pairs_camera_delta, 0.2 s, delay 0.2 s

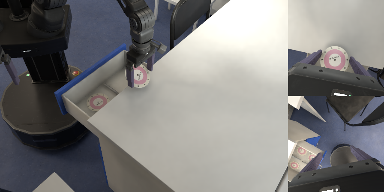R -487 -49 860, -3 62 78, -100 5 -8, 110. L -14 -82 1036, -3 63 78, -64 59 -50, 107. Camera 1569, 3 -63 -78

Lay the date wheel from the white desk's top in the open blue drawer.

R: rotation rx=-0.1 ry=+0.1 rz=+0.0 | L: position x=-7 y=-12 z=+10 grip=-12
